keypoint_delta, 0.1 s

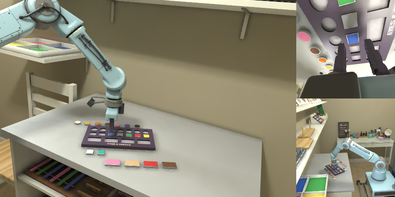R -102 430 838, 0 100 0, 7 0 -100, 33. Camera 478, 4 34 94, 99 -10 0

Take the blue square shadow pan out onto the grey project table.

R500505500500499500500499500
